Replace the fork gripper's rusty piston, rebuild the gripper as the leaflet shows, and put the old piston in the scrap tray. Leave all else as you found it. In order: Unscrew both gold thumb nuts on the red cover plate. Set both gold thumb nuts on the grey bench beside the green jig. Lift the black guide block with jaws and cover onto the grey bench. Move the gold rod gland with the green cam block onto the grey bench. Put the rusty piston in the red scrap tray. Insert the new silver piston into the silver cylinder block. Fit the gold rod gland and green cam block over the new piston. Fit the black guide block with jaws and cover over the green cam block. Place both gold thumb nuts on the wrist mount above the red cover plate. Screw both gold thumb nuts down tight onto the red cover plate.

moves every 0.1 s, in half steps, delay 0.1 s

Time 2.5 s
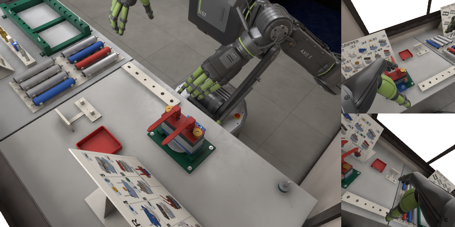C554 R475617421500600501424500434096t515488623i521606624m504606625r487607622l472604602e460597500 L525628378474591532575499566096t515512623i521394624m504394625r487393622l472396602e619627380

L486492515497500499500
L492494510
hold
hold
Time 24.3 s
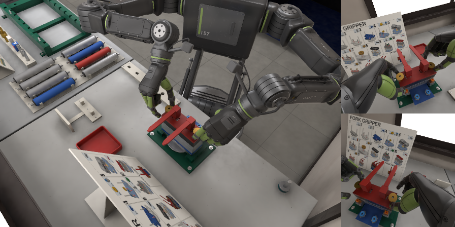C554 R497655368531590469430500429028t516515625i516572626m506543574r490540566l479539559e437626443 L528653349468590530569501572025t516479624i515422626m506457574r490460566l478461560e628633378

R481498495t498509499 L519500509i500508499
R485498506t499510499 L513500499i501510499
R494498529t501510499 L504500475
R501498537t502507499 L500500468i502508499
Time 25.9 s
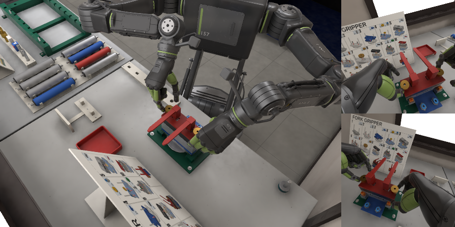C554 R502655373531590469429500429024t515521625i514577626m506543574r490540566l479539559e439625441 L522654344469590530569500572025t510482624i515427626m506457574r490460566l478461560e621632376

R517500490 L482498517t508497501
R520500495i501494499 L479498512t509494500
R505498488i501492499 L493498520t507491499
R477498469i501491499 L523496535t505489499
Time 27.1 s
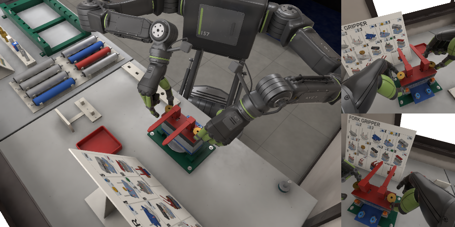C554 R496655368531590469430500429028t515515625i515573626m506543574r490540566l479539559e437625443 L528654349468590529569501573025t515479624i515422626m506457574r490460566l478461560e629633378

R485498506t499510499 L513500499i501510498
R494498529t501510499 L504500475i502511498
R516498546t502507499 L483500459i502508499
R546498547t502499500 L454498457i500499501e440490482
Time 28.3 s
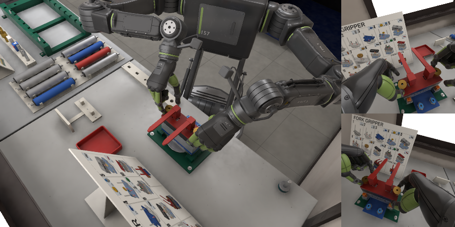C554 R504655371531590469429500429025t515521624i514578625m506543574r490540566l479539559e440624439 L521654345469590530569500572028t512485625i515428625m506457574r490460566l478461560e621632376

R506498487i502492499 L493498520t508492500
R477498469i501490499 L523496535t505490499
R465498472 L536496534t501494499
R473496493i499500501 L528498512t497500500
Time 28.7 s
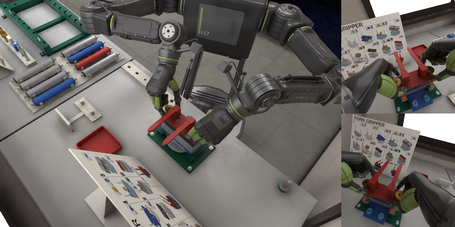C554 R501655366531590470430500429021t515520624i516570625m506543574r490540566l479539559e440624439 L524653351468590530569500573020t520477624i515427625m506457574r490460566l478461560e625632377

R483498510i499503501 L518498494t496502500
R482498513 L516498488
R480498509t498504499 L518500492t498502500
R480498505t497506499 L521500497t499501500i500505500
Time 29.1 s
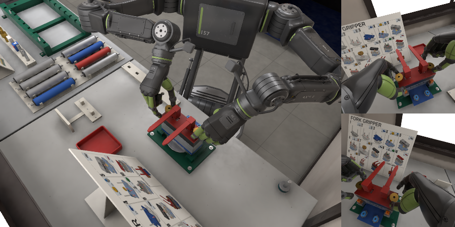C554 R498655368531590469430500429027t517516625i515573626m506543574r490540566l479539559e437625443 L527653349468590530569501572024t516479624i515423626m506457574r490460566l478461560e628633377

R481498500t497507499 L521498504i500506499
R481498495t497509499 L519498509i500508499
R485498506t499510499 L512500497i501510499
R494498529 L504500475i502511499
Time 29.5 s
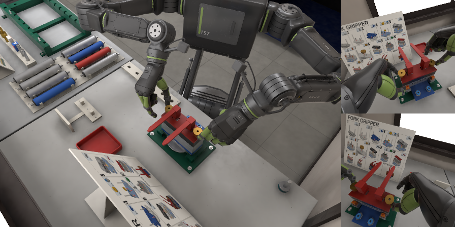C554 R494655368531590470430500429023t512520624i515573626m506543574r490540566l479539559e435625445 L531654348468590530569500573023t515479624i514426625m506457574r490460566l478461560e631633378

R517498545t502507500 L481498460i501508499e469492490
R546498547t502499501 L454496457i500499500
R550498529t502496501 L450496474i500496501
R528496500 L472498503
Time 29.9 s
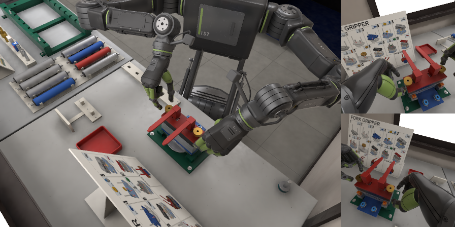C554 R501655376531590469430500429020t515523625i515573626m506543574r490540566l479539559e437625443 L523653341469590530569500572022t515480624i516430625m506457574r490460566l478461560e621632376

R511498484 L493498520i500498500
R508498482 L496498525
R510498482t500499500 L491500524t505500501
R512500486 L488498519t506498500
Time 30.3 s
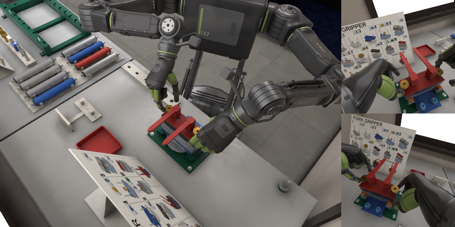C554 R502655373531590469429500429024t515521625i514577626m506543574r490540566l479539559e438624441 L522653344469590530569500572025t511482624i516428625m506457574r490460566l478461560e622632376

R516500491i502495499 L483498515t506495500
R520500495i501493499 L480498509t504493499
R505498488i501491499 L496498516t502491499
R477498469i500491499 L526498533t499492499
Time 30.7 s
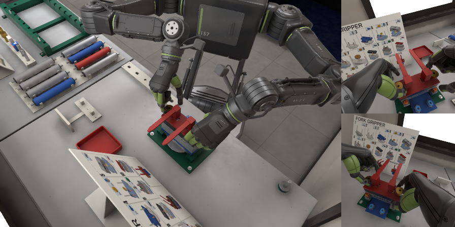C554 R505655370531590469430500429023t515521625i515574625m506543574r490540566l479539559e441624438 L519654347469590530569500572023t518480624i516428625m506457574r490460566l478461560e620632375

R465498472i500494499 L538498533
R471498494i500501500 L529498513t498501500
R481498511i500503501 L518496494t498503500i499500500
R484498512i499503501 L516498491
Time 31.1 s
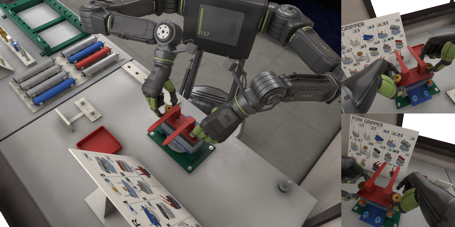C554 R500655367531590469430500429024t516518625i516571625m506543574r490540566l479539559e439625440 L525653350468590529569501573022t517477624i515424625m506457574r490460566l478461560e626632377

R482498508t499504499 L516498495i500505500
R481498504 L518498499
R481498500t499507499 L518500503i501506500
R483498494t501508499 L515500510i501507499
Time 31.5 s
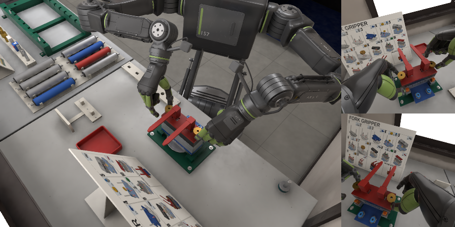C554 R496655368531590469430500429026t513517624i515573626m506543574r490540566l479539559e437626443 L529653349468590529569501573024t516479624i514423626m506457574r490460566l478461560e629633378

R488500507 L512500500i501508499
R497500530t504506500 L503500477
R516500530t503503500 L484500477i501506500
R540500502t501498501 L457500502i500499500e466488490
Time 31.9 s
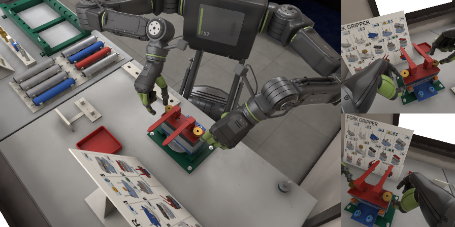C554 R494655371531590469430500429019t515524624i515573626m506543574r490540566l479539559e434626446 L530653346468590530569500573020t515479624i515430625m506457574r490460566l478461560e630633378

R545500485t500496501e529488462 L456500516i500497500e469490490
R524500490 L478498510i499496500e486498496
Rt500498500 L496498505
R500498504
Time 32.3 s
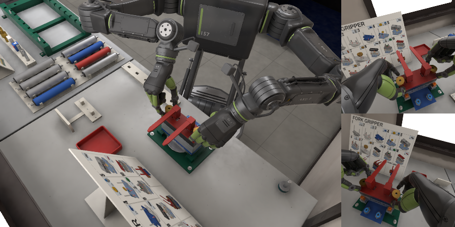C554 R501656369531590469430500429022t515521625i515573626m506543574r490540566l479539559e439625441 L524654347469590530569500572022t515479624i515427625m506457574r490460566l478461560e624632376

hold
Rt500506500i500494500 Lt499496500i500504500
hold
Rt500506500i500493500 Li500504500
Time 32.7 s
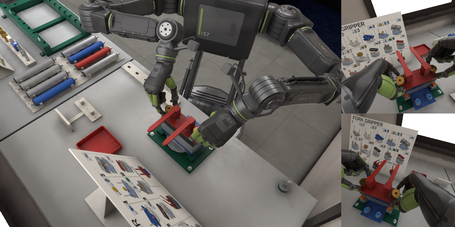C554 R501655370531590469430500429018t515523625i515570626m506543574r490540566l479539559e439625441 L523654347469590530569500572019t515477624i515429625m506457574r490460566l478461560e624632376

Rt500505500i501493500 Lt500497500i500504500
Rt500505500i501493500 Li500504500
Rt500505500i500498500 Lt500497500i500505500
Rt500507498i501491497m500500499r500500499 Lt500497500i500505500
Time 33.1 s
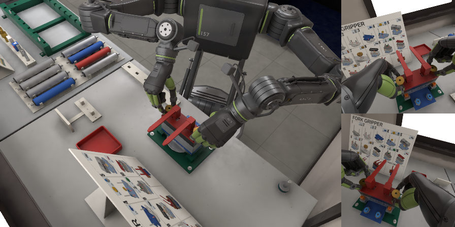C554 R501655370531590469430500429011t515528625i515565627m506543574r490540566l479539559e439625441 L523654347469590530569500572013t515474624i515434625m506457574r490460566l478461560e624632376

Rt501514495i502483494m500500497r500500497l500500497 Lt500497500i500505500
Rt502520493i504477492 Li501504499
R501498502i504479492m500500497r500500497l501500497 Lt501490497i502511496m500500497r500499498l500500498
Ri503479492m500500497r500500497l501501498 Lt502482495i503517494r500500497l501500497
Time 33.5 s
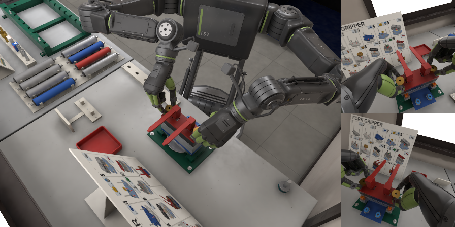C554 R501655370531590469430500429009t515529624i516564626m506544572r490540563l479539557e439625441 L523654347468590530569500572012t515473624i515436626m506457574r490460566l478461559e624632376

Rm500500497r500500497l501501498 Lt502481494i502518494m500500497r500500497
Rm500500497r500500497l500500498 Lt502481494m500500497r500500497l501499497
Rm500500497r500500497l500500498 Lm500500497r500500497
Li503519493m500500497r500500497l500500498
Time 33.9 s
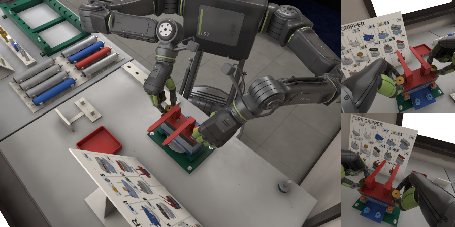C554 R501655369531590469430500429009t515529624i515563625m506544567r491540559l479540554e439625441 L523654347469590530569500572010t515471624i515437625m506456569r490460561l479460555e624632376

Rt503520493m500500497r499501498l500501498 Lm500500497r500500497l500500498
hold
Rm500500497r500501498 Lm500500497r500499497l500499498
hold
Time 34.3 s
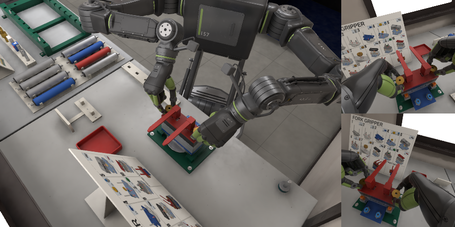C554 R501655369531590469430500429009t515530624i515563625m507544565r490541558l479541552e439625441 L523654347469590530569500572010t515471624i515437625m506456567r491460559l479460553e624632376

Rm500501498r500501499l500501499 Lm500500497l500499498
Lm500499498r499499499
hold
Rt502520494r500502499
Lr500498499l500499500
R501498502500498500500
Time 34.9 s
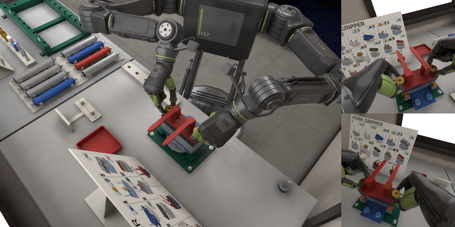C554 R501655369531590469430500429010t515530624i515564625m507545562r490543556l478542551e439625441 L523654347469590530569500572010t515471624i515437625m507455563r490458556l478459551e624632376

R501496502500492500500 L501496502500494500500
R499494503500488500500 L501494502500488500500
R499492503500488500500 L502492503500486500500
R501490502500490500500 L502490503500488500500
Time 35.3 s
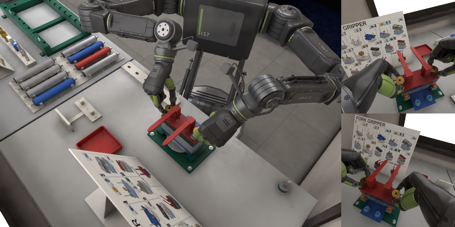C554 R501655370533590471434500425010t515530624i515564625m507545562r490543556l478542551e437625443 L523654347467590528565500576010t515471624i515437625m507455563r490457556l478458551e625631377

R501488502500494500500 L501488502
R501486502 L503488501
R501486502500504500500 L501486502500504500500
R502488503500508500500 L501486502500508500500
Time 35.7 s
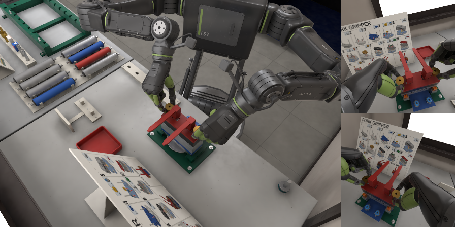C554 R501653369534590473437500422010t515529624i515563625m507545562r490543556l478542551e437624443 L524652347466590527562500579010t515471624i515437625m507455563r490457556l478458551e625630377

R499488503500510500500 L500488500500510500500
R499490503500510500500 L498490501500510500500
R501490502500510500500 L498490501500508500500
R501490502 L499490503500506500500
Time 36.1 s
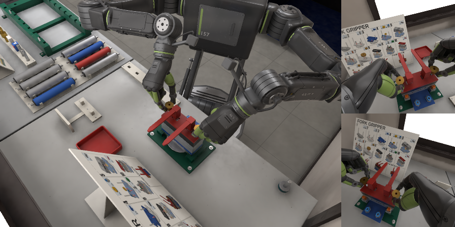C554 R501651370532590471431500427010t515529624i515563625m507545562r490543556l478542551e439622441 L524649347468590529567500574010t515471624i515437625m507455563r490457556l478458551e624630376

L501492502500504500500
R499496503500502500500
hold
hold
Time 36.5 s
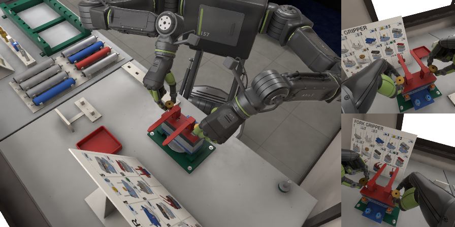C554 R501650370531590470430500429010t515529624i515563625m507545562r490543556l478542551e439622441 L524649347469590530569500572010t515471624i515437625m507455563r490457556l478458551e623630376

R488498514 L513498490
R473498530 L530498476
R458502543 L543502463
R451510547 L549510457
